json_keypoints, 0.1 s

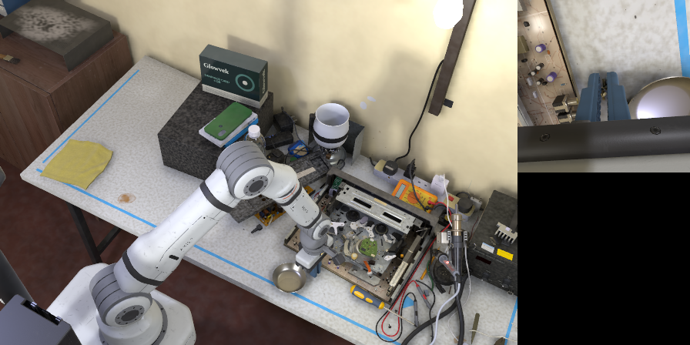R 484 -296 16, -1 -9 -100, -98 21 -1, 6. Camera -328 -577 1476, 56 32 -77, 48 -88 -1
{"arm": {"points": [485.7, -284.8, 135.1, 497.2, -298.7, 15.7, 471.3, -293.1, 15.5]}}

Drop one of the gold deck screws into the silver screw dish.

{"arm": {"points": [485.0, -284.6, 157.1, 493.4, -297.9, 37.7, 473.7, -293.6, 37.5]}}
